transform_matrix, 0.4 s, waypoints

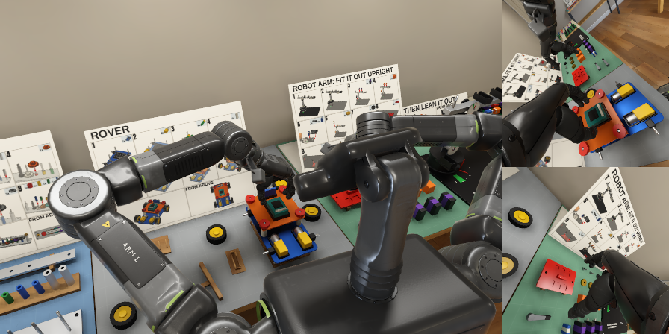R 453 -254 148, -6 -30 -95, 98 -18 0, 96, tips 15 -11 123, 23 102 125, 6 99 126, -9 40 67, -21 39 60. L 421 0 138, 0 -2 -100, -9 100 -2, 50, tips 15 -14 125, 23 -80 126, 6 -79 126, -10 -40 66, -21 -39 60. Base. Camera -156 249 758, 73 -23 -64, -30 -95 0
right matrix: 0.171 0.984 -0.057 0.453 0.936 -0.181 -0.302 -0.254 -0.308 -0.002 -0.951 0.148; gripper: 0.096; thumb: 0.015 -0.011 0.123; index: 0.023 0.102 0.125; middle: 0.006 0.099 0.126; ring: -0.009 0.040 0.067; little: -0.021 0.039 0.060
left matrix: -0.996 -0.094 0.003 0.421 -0.094 0.995 -0.016 0.000 -0.002 -0.016 -1.000 0.138; gripper: 0.050; thumb: 0.015 -0.014 0.125; index: 0.023 -0.080 0.126; middle: 0.006 -0.079 0.126; ring: -0.010 -0.040 0.066; little: -0.021 -0.039 0.060
base: 0.000 0.000 0.000

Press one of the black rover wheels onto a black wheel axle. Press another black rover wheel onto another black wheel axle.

right matrix: 0.172 0.984 -0.057 0.452 0.936 -0.181 -0.303 -0.236 -0.308 -0.002 -0.951 0.140; gripper: 0.082; thumb: 0.015 -0.002 0.124; index: 0.024 0.094 0.125; middle: 0.006 0.092 0.125
left matrix: -0.989 -0.146 0.012 0.423 -0.146 0.989 -0.014 0.007 -0.010 -0.016 -1.000 0.141; gripper: 0.065; thumb: 0.015 -0.004 0.125; index: 0.023 -0.090 0.126; middle: 0.006 -0.089 0.126
